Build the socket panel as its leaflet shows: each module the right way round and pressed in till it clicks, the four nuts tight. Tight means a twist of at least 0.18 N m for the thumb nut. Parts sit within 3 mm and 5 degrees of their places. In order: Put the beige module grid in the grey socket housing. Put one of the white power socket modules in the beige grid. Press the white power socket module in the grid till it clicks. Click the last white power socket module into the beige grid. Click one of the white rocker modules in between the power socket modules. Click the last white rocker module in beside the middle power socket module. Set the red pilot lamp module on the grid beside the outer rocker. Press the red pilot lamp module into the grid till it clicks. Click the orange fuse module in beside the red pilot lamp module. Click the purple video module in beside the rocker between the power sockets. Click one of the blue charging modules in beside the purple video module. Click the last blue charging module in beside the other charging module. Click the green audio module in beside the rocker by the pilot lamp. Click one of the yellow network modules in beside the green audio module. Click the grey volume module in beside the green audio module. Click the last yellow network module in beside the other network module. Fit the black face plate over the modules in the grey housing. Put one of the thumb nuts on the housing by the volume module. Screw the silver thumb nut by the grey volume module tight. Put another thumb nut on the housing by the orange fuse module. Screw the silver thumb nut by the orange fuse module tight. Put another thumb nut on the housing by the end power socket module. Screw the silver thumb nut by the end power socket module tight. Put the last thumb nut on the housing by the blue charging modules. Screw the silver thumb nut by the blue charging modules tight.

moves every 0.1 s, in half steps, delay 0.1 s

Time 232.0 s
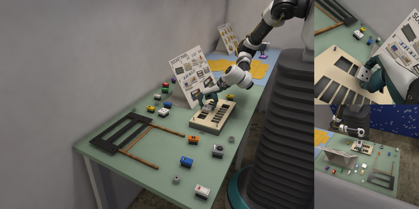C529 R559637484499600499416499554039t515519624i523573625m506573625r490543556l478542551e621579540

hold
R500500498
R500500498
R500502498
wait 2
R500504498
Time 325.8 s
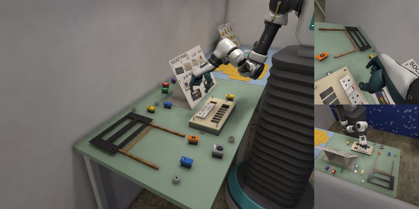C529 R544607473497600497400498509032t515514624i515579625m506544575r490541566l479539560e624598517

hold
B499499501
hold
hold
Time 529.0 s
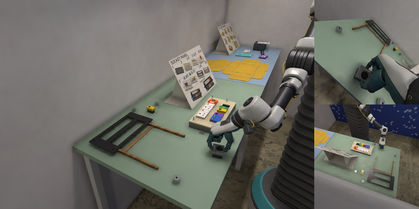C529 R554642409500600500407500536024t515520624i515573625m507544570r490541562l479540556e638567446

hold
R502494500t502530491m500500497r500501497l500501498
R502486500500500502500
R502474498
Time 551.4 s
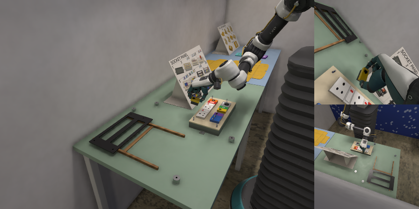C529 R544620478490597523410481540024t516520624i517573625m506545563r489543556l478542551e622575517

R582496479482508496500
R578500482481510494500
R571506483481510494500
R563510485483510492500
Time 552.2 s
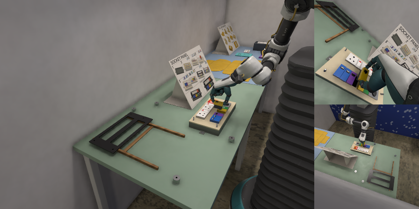C529 R570623472498600502416497553024t516520624i517573625m506545563r489543556l478542551e648577514

R509522496
R504516499
R502508498
hold
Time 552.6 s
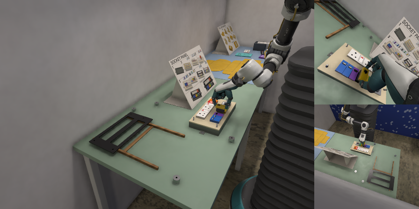C529 R572628471500600500416500555024t516520624i517573625m506545563r489543556l478542551e651577513

hold
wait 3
R497500495
hold
hold
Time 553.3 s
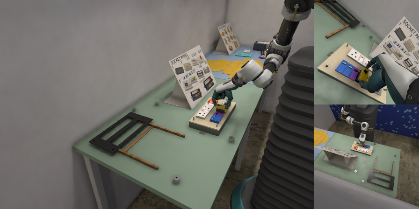C529 R572628471500600500416500555024t516520624i517573625m506545563r489543556l478542551e652577513

hold
hold
R502500498502500500500
R504502501504498499500
R504506499
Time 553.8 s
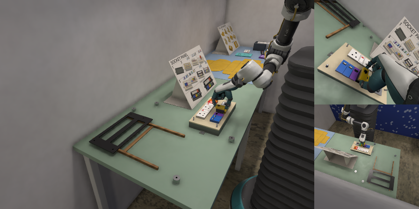C529 R572628471500600500416500555024t516520624i517573625m506545563r489543556l478542551e652578512

R503506497
R501506496
R501506496
R500506498
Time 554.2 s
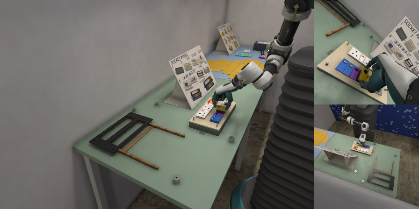C529 R572630471500600501416499554024t516520624i517573625m506545563r489543556l478542551e652578511

R500506498
hold
R501500496t504529492
hold
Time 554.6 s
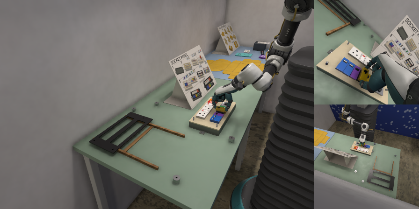C529 R572631472500600501416499554024t516520624i517573625m506545563r489543556l478542551e653578511

hold
hold
hold
R500498500
hold
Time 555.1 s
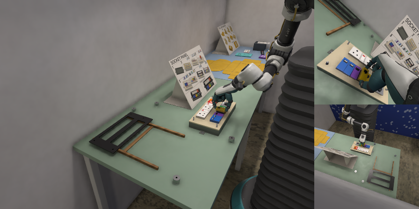C529 R572631471500600501416500554024t517519624i517573625m506545563r489543556l478542551e653578511

hold
R500500498
R500504498
R500506498
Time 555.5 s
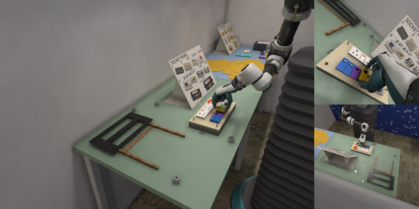C529 R572632472500600501416499554024t517519624i517573625m506545563r489543556l478542551e653578511

R500506498
R500506498
R499506496
R499506496
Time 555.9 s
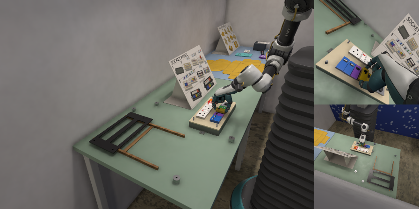C529 R572633472500600501416500554024t517519624i517573625m506545563r489543556l478542551e653578511

R500506498
R500508498
R500508498
R500506498
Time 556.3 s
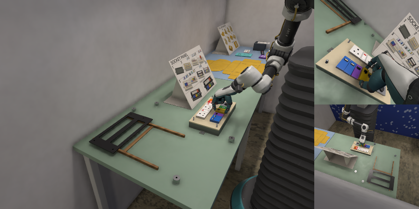C529 R572635472500600501416499554024t517519624i517573625m506545563r489543556l478542551e653578511

hold
hold
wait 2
R501502496
R501504496
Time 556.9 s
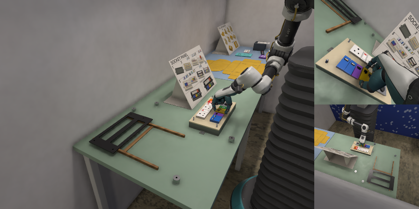C529 R572635472500600501416499554024t517519624i517573625m506545563r489543556l478542551e653578510

R500504498t502530492
R500506498
hold
R500506498
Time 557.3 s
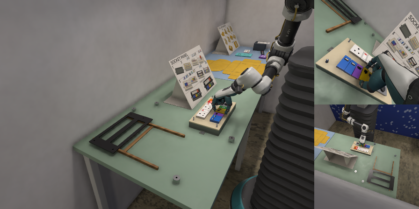C529 R572636472500600501416499554024t516519624i516573625m506545563r489543556l478542551e653578510

R500508498
hold
R500510498
hold
R500512500
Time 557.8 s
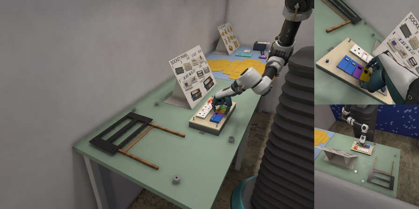C529 R572636472500600501416499554024t516519624i516573625m506545563r489543556l478542551e653579510

R500510498
R500510498
R500510498
hold
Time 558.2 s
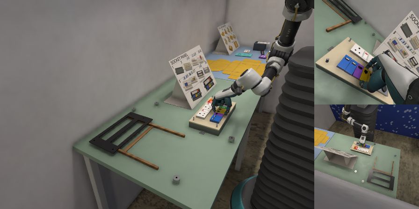C529 R572637472500600501416499554024t516519624i516573625m506545563r489543556l478542551e653579510

R500512500
R502514500
hold
Rt502530492
R502512500
R502508500
R502506500
R502502500
R502500500
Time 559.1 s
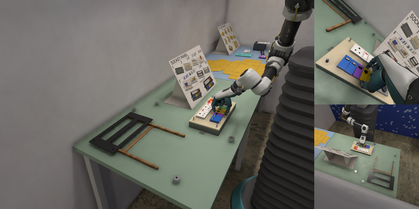C529 R572637472500600501416499554024t515519624i516573625m506545563r489543556l478542551e653579510

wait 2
R502500498t501523494i501478494
R502498498t500508499i500492499
Rt500499500i500501500
R502496498t500497500i501503500
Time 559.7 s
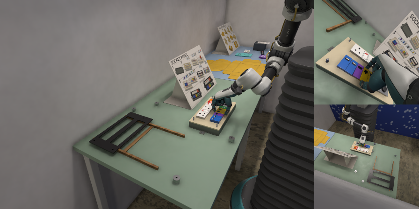C529 R572637472500600501416500554026t515519624i515574625m506545563r489543556l478542551e653579510

R502492498t500495500i501504500
R500486498t500493500i500507500m500499505r500498504l501498503
R498478498t500495500i499506500m500498507r500499503l501497504
R499474496t500498500i499503500m500499509r500498507l500499504
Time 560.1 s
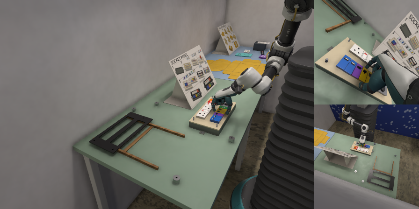C529 R572636472500600501416500554034t515513624i516580625m506544565r490542558l478541552e654578510

R501468496m500500506r500500504l500499502
R501466496m500501504r500500503l500500502
R500466498r500500502
R500470498r500500502l500500502
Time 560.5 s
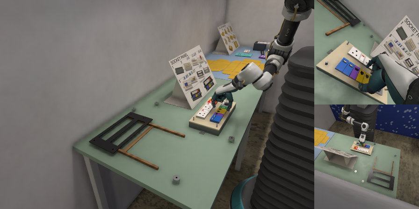C529 R572630472500600501416499554036t515512624i515581625m506544573r490541563l478540556e653578512

R500480498m500500501r500500502
R501490496500500500500r500500502l500500502
hold
Rr500499501
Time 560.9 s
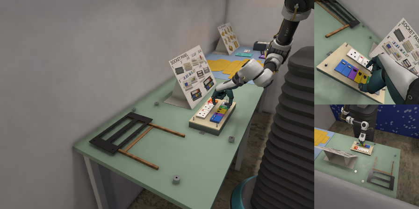C529 R572627472500600501416500554036t515512624i515581625m506544574r490541565l478540558e652577513

Rl501500501
B502500499
B509502498
Rl500499501 B518503495
B528505493
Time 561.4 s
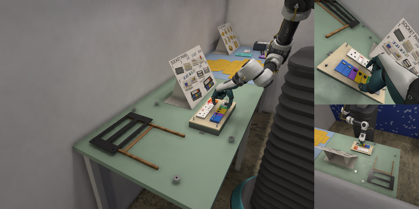C529 R572627472500600501416500554036t515512624i515581625m506544574r490540566l479540559e651577512

B536507490
B543508489
B548509487
B552509486
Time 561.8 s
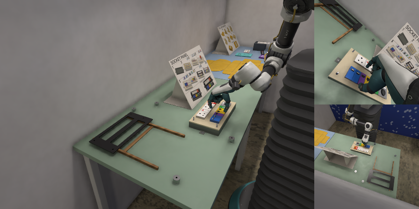C529 R565627461500600501418500557036t515512624i515581625m506544574r490540566l479539560e645578499

B553510485
B554510485
B552509486
B549508487
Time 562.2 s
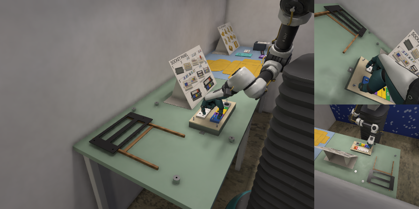C529 R553627448500600501420500560036t515512624i515581625m506544574r490540566l479539560e636577483

B542508489
B535507491
B527505493
B517503495
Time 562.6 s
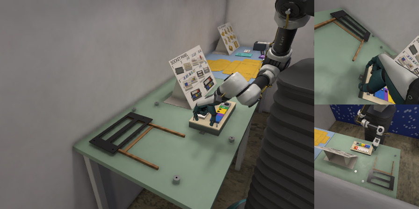C529 R543627436501600501422500563036t515512624i515581625m506544574r490540566l479539560e627577469

B509502497
hold
hold
hold
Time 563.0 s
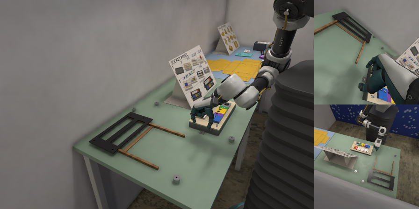C529 R541627433501600501423500563036t515512624i515581625m506544574r490540566l479539560e625577466

hold
hold
hold
Rt499498500i500503500m500500503
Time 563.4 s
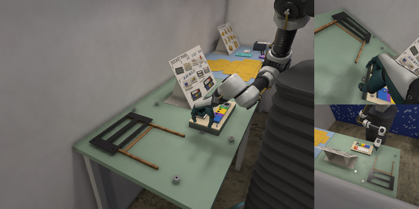C529 R541627434500600501423500563036t515512624i515581625m506544574r490540566l479539560e625577465

Rt499492501i502510501m499504520
Rt500483500i505519500m499525542
Rt500480499i507519499m500549545
Rt500484498i506511499m501557529
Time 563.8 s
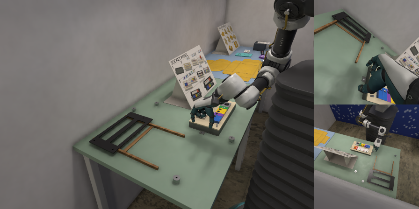C529 R541627434500600501423500563052t515503625i517592626m505548597r490540566l479539560e625577465

Rt500492498i504506498m501533509
Rm501519500
hold
hold
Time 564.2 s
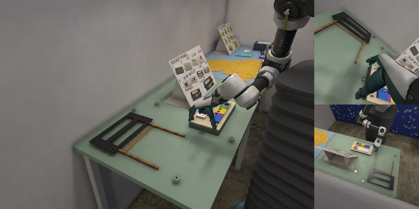C529 R541627433500600501423500563096t515488623i524602625m506601626r490540566l479539560e625577465

hold
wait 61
R486500499504496501500t500501500i500503499m500499500
R469502499506494501500
R451502501510490502500
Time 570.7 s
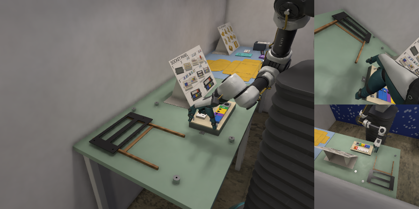C529 R540627434500600502422499563096t515488623i524602625m506606625r490540566l479539560e624577465

R440504501510490502500
R428504502512488501500
R421506505514486501500
R415506506514486501500
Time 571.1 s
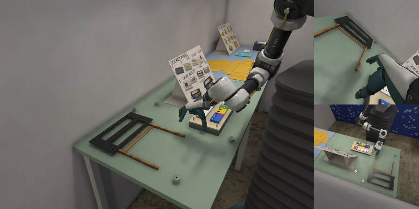C529 R529628435499600508418495557096t515489623i524603625m506606625r490540566l479539560e613579467

R412508507512488501500
R408504508510492500500
R407500512508494500500
R407498512506496499500
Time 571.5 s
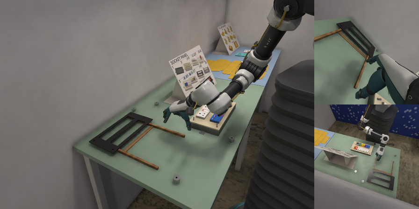C529 R512630437498599516414490550096t515489623i524603625m506606625r490540566l479539560e598580466

R407500514504496499500
R410502511500498498500
R407500512498500498500
R407498512496502499500
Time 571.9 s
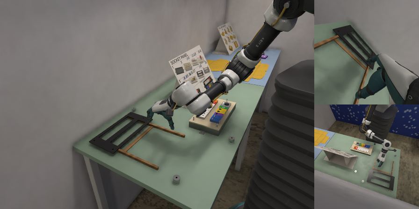C529 R494631440499598519412490547096t515489623i524603625m506606625r490540566l479539560e584579463

R407498512494502499500
R413498514490504500500
R419498513488504499500
R427500517487506501500
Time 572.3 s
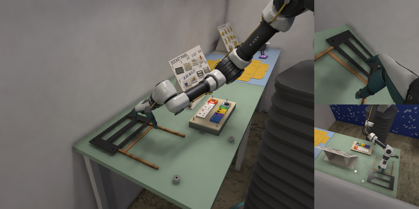C529 R476631443501599515413494549096t515489623i524603625m506606625r490540566l479539560e571577457

R435500516487506503500
R444504514487506503500
R452506512487504503500
R466510507489504504500
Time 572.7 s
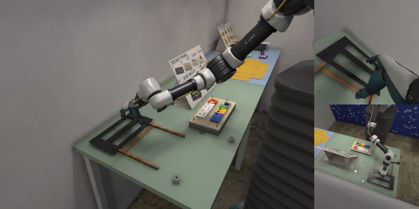C529 R463632446501600506415498553096t515489623i524603625m506606625r490540566l479539560e561574452

R478512505
R489514502496502501500
R498514502498500502500
hold
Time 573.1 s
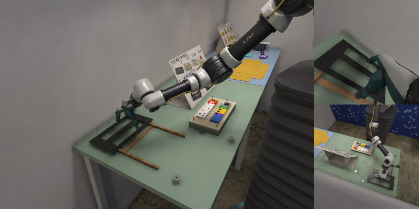C529 R457635447500600500416500554096t515489623i524603625m506606625r490540566l479539560e557573448

hold
R502496498
hold
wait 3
R504496501
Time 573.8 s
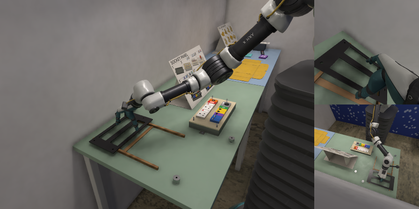C529 R457637447500600500416500554096t515489623i524603625m506606625r490540566l479539560e557573448

R506496501
hold
hold
hold
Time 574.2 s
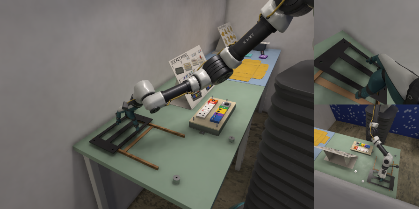C529 R457637448500600500416500554096t515489623i524603625m506606625r490540566l479539560e557573448

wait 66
R500500498
R500504498
R500508498502500502500
R502510498
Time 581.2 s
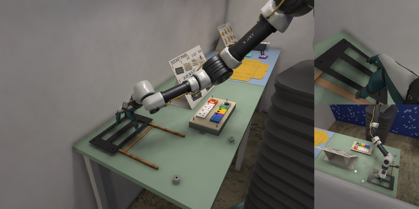C529 R457637448500600500416500554096t515489623i524603625m506606625r490540566l479539560e557573448

R501510496
R502508498
R500508498502502502500
R500508498
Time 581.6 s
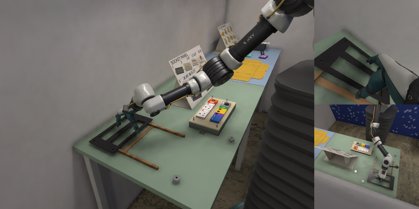C529 R457640447499600500416499554096t515489623i524603625m506606625r490540566l479539560e557574446

R501508496
R502508498
R504510499
R504508499
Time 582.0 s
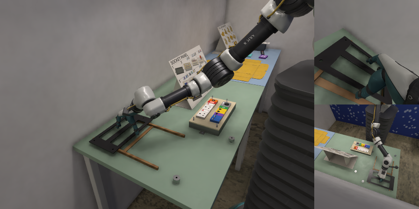C529 R457642447498600501417498555096t515489623i524603625m506606625r490540566l479539560e557574444

R502508498
R502504498
hold
R502498498
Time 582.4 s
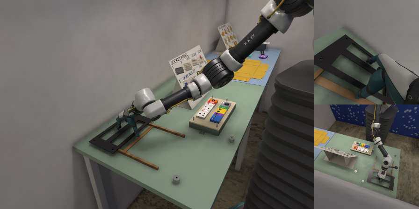C529 R457644447498600501417498555096t515489623i524603625m506606625r490540566l479539560e556574442

hold
hold
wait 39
Rt500510501i500496500m500495500
Ri500496500
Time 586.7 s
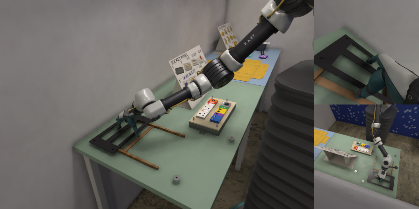C529 R457645447498600501417498555096t515489623i524603625m506605625r490540566l479539560e556574442

Rt500509501i500497500m500495500
Rt500503500i500505498m500495500
Rm500495500
Rm500495500
